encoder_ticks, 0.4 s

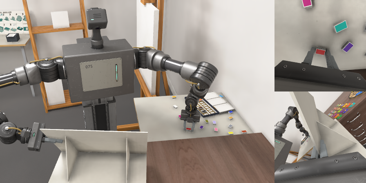R joints 83 82 -103 125 -11 31 -83, 418 -247 1065, 18 95 -27, 81 -30 -50, 3. L joints 99 24 137 128 43 -22 101, 250 486 816, 0 0 -100, 50 87 0, 37. Torso joints 754. Base. Camera 1306 -180 1798, -82 26 -51, 30 95 0
2993,2977,880,3467,1925,2405,1100,3,3170,2316,3610,3509,2532,1801,3201,37,754,0,0,2048

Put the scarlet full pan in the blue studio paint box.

2988,2978,878,3465,1938,2410,1098,0,3175,2313,3602,3515,2539,1803,3194,24,754,0,0,2048
